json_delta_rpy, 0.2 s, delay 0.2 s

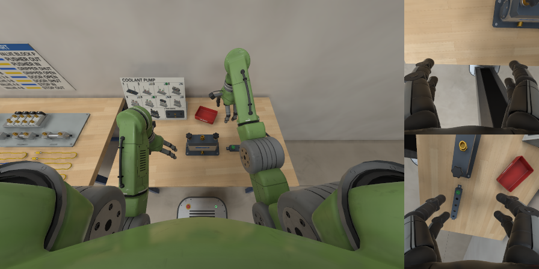R 531 -116 323, 1 0 -100, 96 29 1, 88, tips 18 -53 147, 18 51 147, -18 51 147, -18 -51 147. L 334 199 262, 0 0 -100, 0 -100 0, 126, tips 18 74 147, 18 -74 147, -18 -74 147, -18 74 147. Base. Head 0 60. Camera 99 0 842, 50 0 -87, 0 -100 0

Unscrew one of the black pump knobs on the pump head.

{"right": {"position": {"x": -8.1, "y": 5.8, "z": -8.4}, "rotation": {"roll": 0.0, "pitch": 0.0, "yaw": -8.3}, "thumb": {"thumb_x": 0.0, "thumb_y": 0.3, "thumb_z": -0.3}, "index": {"index_x": 0.0, "index_y": 5.1, "index_z": -0.1}, "middle": {"middle_x": 0.0, "middle_y": 5.1, "middle_z": -0.1}, "ring": {"ring_x": 0.0, "ring_y": -4.1, "ring_z": -0.2}}}
